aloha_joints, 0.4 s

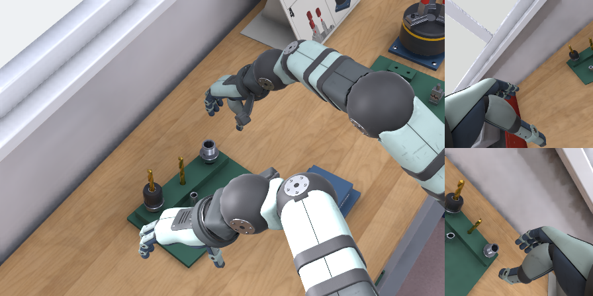R joints 133 1 -40 85 -29 -11 15, 598 -415 175, -1 0 -100, 95 -32 0, 52, tips 13 8 105, 18 72 106, 3 72 105, -10 73 102. L joints 152 -2 58 84 60 -28 -4, 509 -18 347, 0 0 -100, -100 0 0, 81, tips 13 10 103, 18 -89 104, 3 -89 105, -11 -90 102. Torso joints 730. Base. Camera 258 470 1229, 23 -59 -77, -94 -35 -1
[2.660, -0.028, 1.020, 1.468, 1.052, -0.494, -0.069, 1.00, 0.013, 0.010, 0.103, 0.018, -0.089, 0.104, 0.003, -0.089, 0.105, -0.011, -0.090, 0.102, 2.313, 0.022, -0.705, 1.488, -0.511, -0.189, 0.254, 0.64, 0.013, 0.008, 0.105, 0.018, 0.072, 0.106, 0.003, 0.072, 0.105, -0.010, 0.073, 0.102, 0.730, 0.000, 0.000, 0.000]

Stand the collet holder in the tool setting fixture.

[2.660, -0.028, 1.020, 1.468, 1.053, -0.494, -0.069, 1.00, 0.013, 0.010, 0.103, 0.018, -0.089, 0.104, 0.003, -0.089, 0.105, -0.011, -0.090, 0.102, 2.179, 0.051, -0.643, 1.350, -0.436, -0.183, 0.337, 0.65, 0.013, 0.007, 0.105, 0.018, 0.073, 0.105, 0.003, 0.071, 0.105, -0.010, 0.073, 0.102, 0.730, 0.000, 0.000, 0.000]
